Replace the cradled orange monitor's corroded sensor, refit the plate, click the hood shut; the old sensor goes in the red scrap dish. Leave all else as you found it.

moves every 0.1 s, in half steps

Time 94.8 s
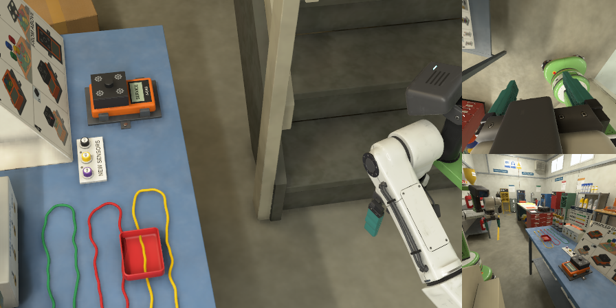C552 R594817461500600500580500559094e625794393

hold
R500496500
R500484500e500484500
R500468500e500468500
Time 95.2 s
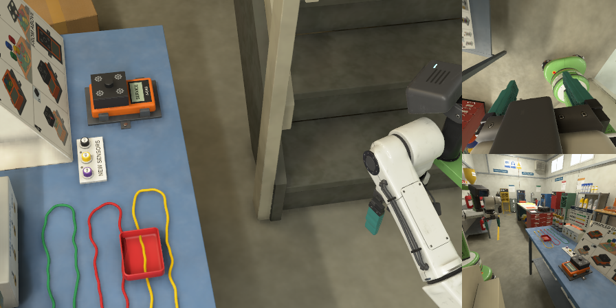C552 R594814461500600500581500559094e624793393

R500456500e500458500
R500448500e498452501
R500446500e498450501
R500450500e500452500
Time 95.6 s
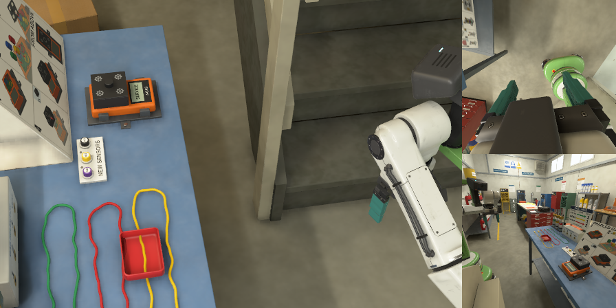C552 R594803461500600500580500559094e624782394

R500454500e500454500
R500456500e500456500
R500458500e500458500
R500460500e500460500
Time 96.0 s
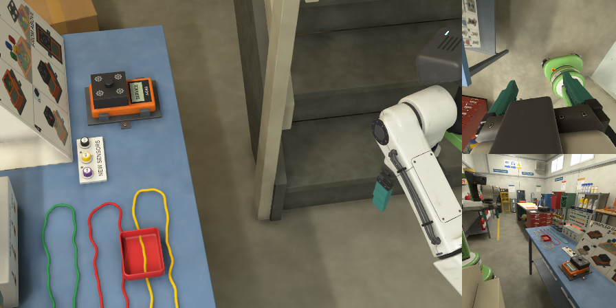C552 R594793461500600500580500559094e624773394

R503460500e500460500
R503466500e502466499
R500478500e504474499
hold
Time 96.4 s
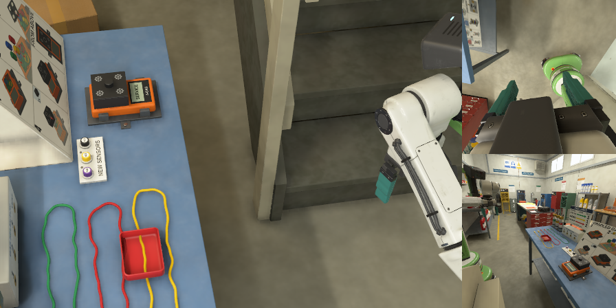C552 R594788461500600500580500559094e624765393

R500500500
hold
hold
hold
B501501500
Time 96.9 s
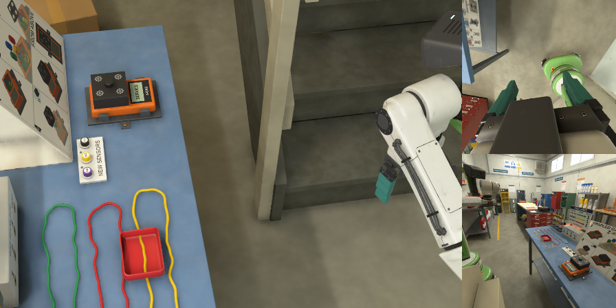C552 R594788461500600500580500559094e625765393

B505503501
B511506503
B516509504
B521512505
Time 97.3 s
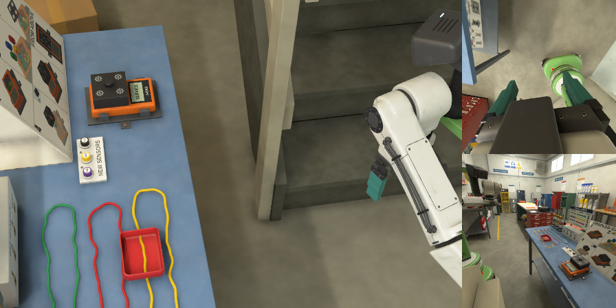C552 R589788462500600500580500560094e620765395

B527515507
B532518508
B535520509
B538522509
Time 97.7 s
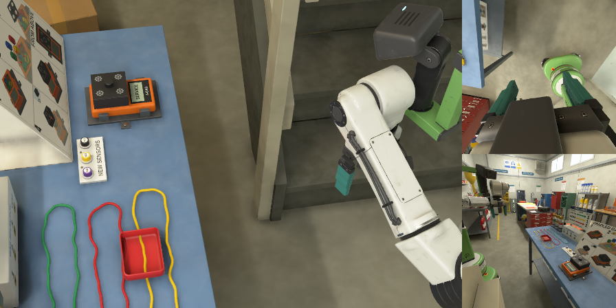C552 R573788466500600500579500562094e606765399

B541523510
B543524511
B544525511
B544525511
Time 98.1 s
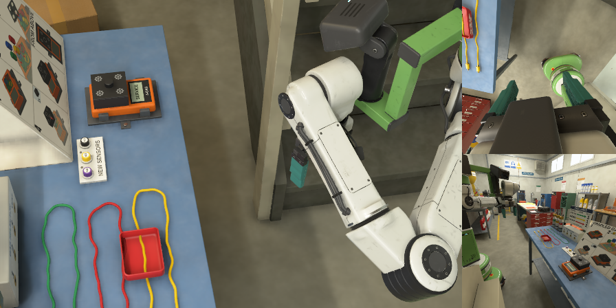C552 R552788470500600500576500564094e586765404

B543524510
B541523510
B539522510
B536521509
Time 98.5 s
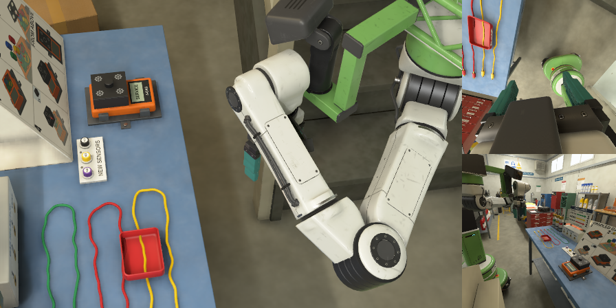C552 R530788473500600500574500567094e567765408

B532518507
B527515506
B522513506
B517510504
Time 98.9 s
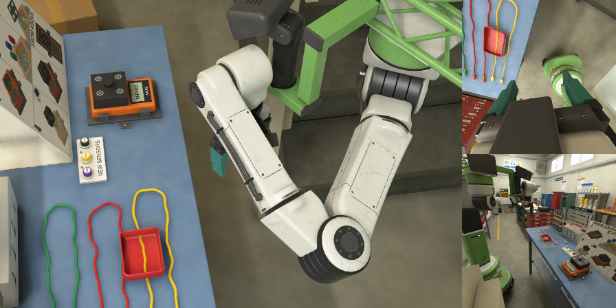C552 R516788475500600500573500568094e554765411

B511506503
hold
hold
hold
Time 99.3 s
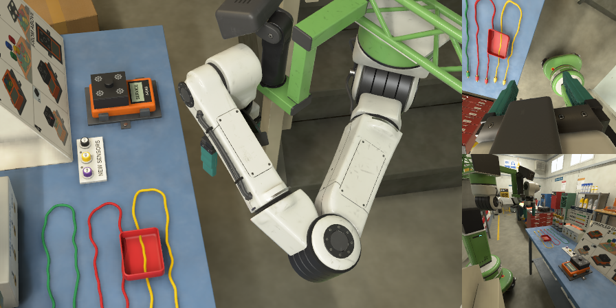C552 R513788475500600500573500569094e551765411

hold
R497512506500502500468e500492500
R490528515500504500500e502480496
R481552527500508500500e498468497
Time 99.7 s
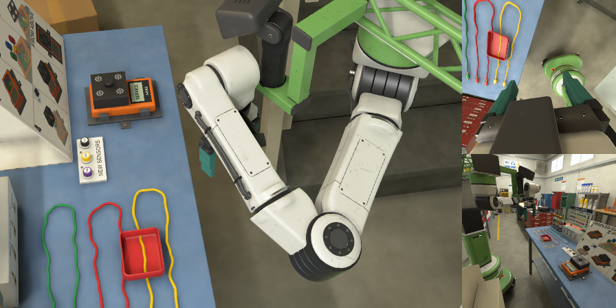C552 R512791476500600500574500568090e551763411

R473572537500510500500e484456505
R466580545500512500500e466460513
R462576550501512502500e446486522
R456568560501512502500e432520535
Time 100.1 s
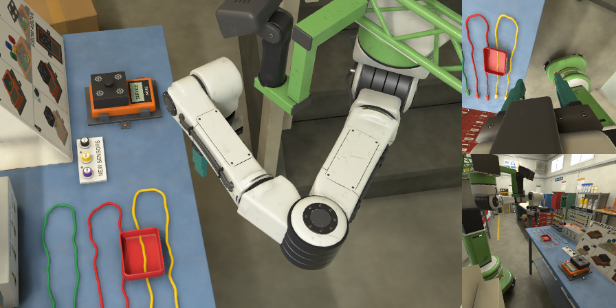C552 R505807486500600500579500561062e544757414

R449556568501512502500e420532549
R442542575500514500500e413522557
R438528580500516500500e412516567
R437516583501516502500e418508570
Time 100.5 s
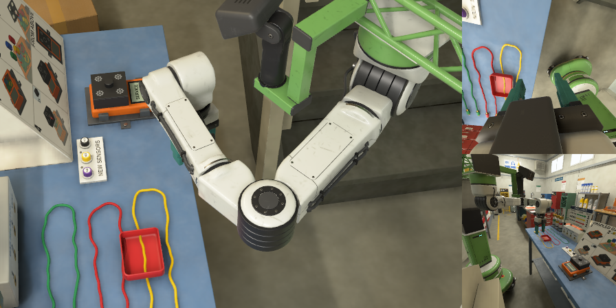C552 R492817501501600500585500553062e526762426

R438510584501516502500e422502577
R438506584501514502500e429504578
R438504584501512502500e439532582
R438504584501512502500e444542588
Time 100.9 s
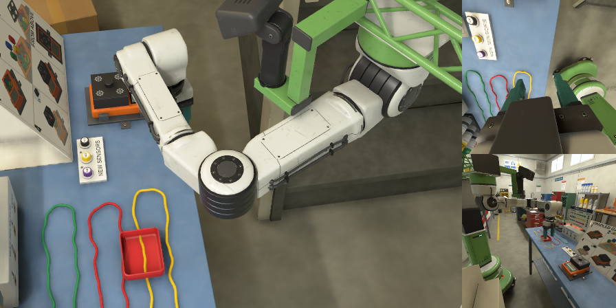C552 R479819519500600500590500543062e510765443

R438504584500514500500e448526590
R438504584500514500500e452506590
R438504584501512502500e459496588
R438504584501512502500e464492590
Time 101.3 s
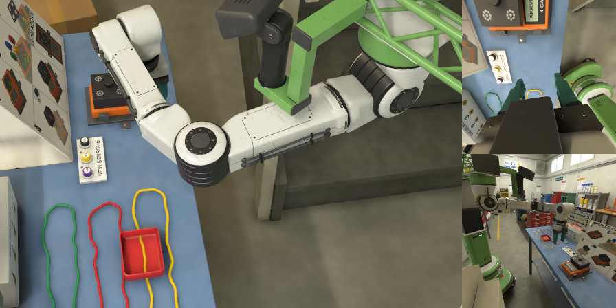C552 R465820537501600500594499534062e499768463

R435504584501514502500e469492594
R435504584501514502500e474490598
R437504583501512502500
R439502582501512502500
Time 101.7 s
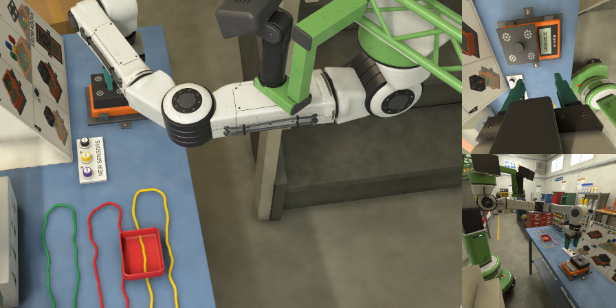C552 R451821555501600500597499525062e493766484

R444502574501512502500
R456500556501508502500
R472500535501506502500
R487498517
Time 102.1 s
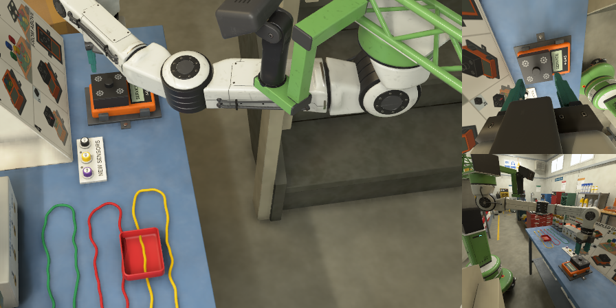C552 R442822568501600500598499518062e492764502

hold
hold
hold
R499510498500498500476
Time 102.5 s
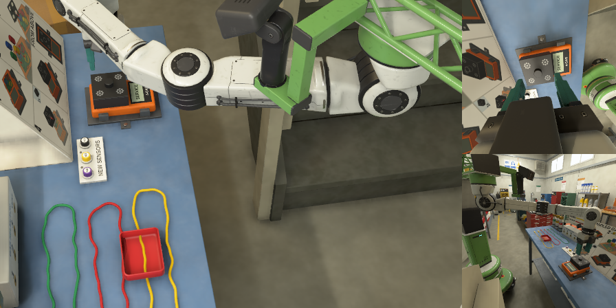C552 R441822568501600500598499518062e492764503

R498524497
R498538492
R498546489499498503500
R498542492e501516495
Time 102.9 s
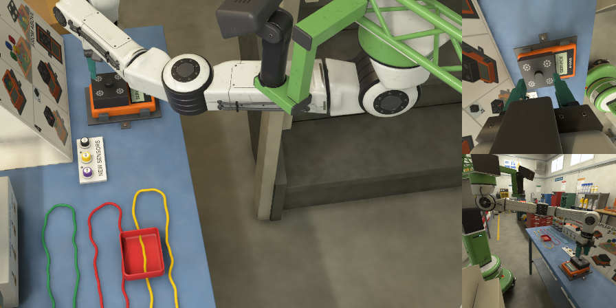C552 R441829567500600500598500519052e493768502

R499532498500500500500
R500522500
R500518500
R500510500
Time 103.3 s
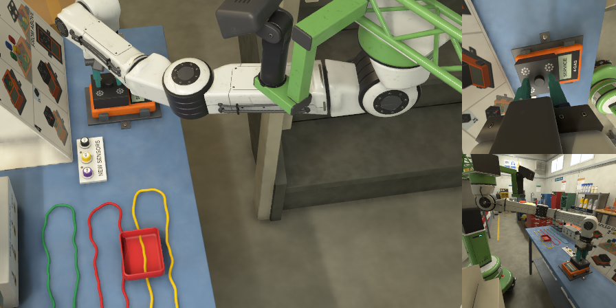C552 R440835567500600500598500519038e493771503

hold
hold
R502498499500500500462
hold
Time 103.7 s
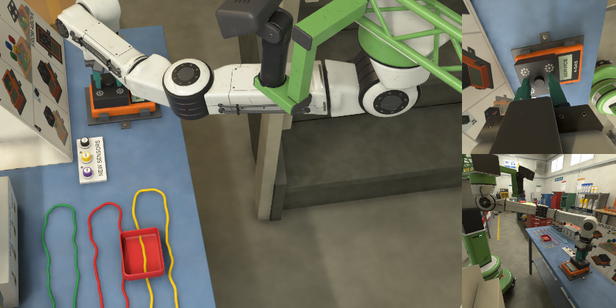C552 R441836567500600500598500519038e493771503

R500500500
hold
hold
hold
hold
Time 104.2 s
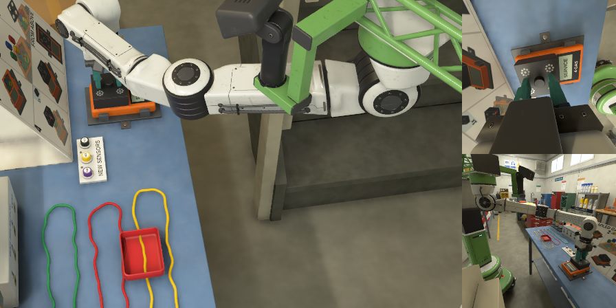C552 R441836567500600500598500519037e493771503

hold
hold
hold
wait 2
R500494500
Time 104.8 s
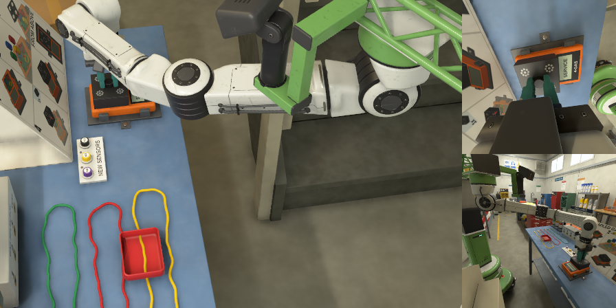C552 R441836567500600500598500519020e493771503

R500484500
R500466500
R500450500
R500452500
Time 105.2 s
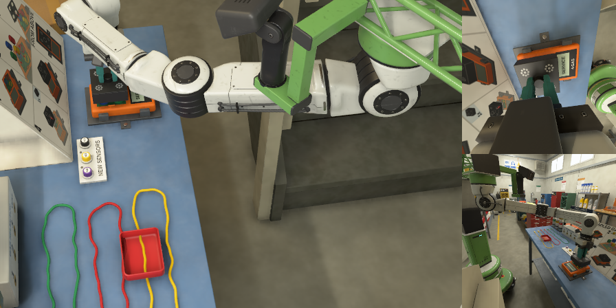C552 R440830567500600500598500519020e493768502

R500464500
R500480500
R501490502
hold
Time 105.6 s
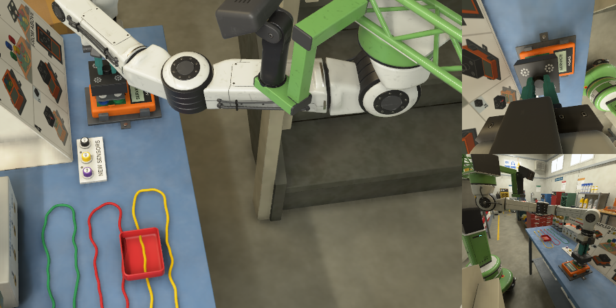C552 R440825567500600500598500519020e492766502

hold
hold
R510500490
R524500477e500500456
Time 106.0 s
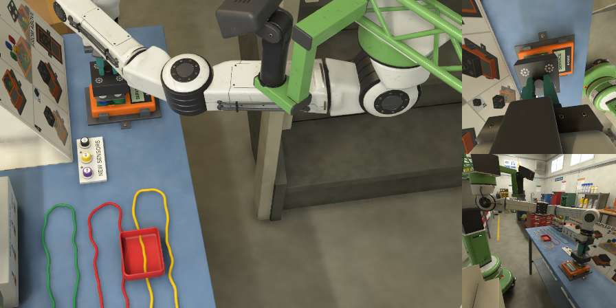C552 R442825566500600500598500519020e492766501

R542498457e499502431
R560498444e505508412
R571500436e511514403
R574500432e517512405
